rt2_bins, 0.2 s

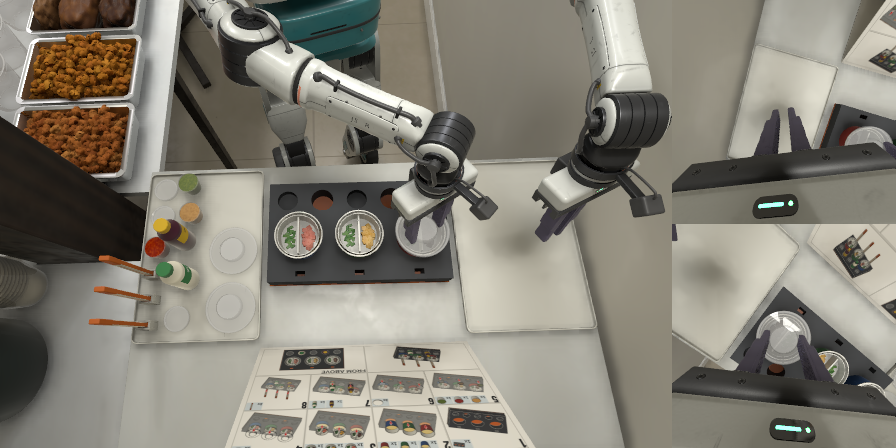R 615 44 124, 17 4 -98, 24 -97 0, 52. L 694 240 167, 26 4 -97, 15 -99 0, 16. Camera 762 -165 807, -29 7 -96, 30 95 -2

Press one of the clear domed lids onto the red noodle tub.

0 128 128 123 128 128 128 162 128 128 128 128 128 128 223
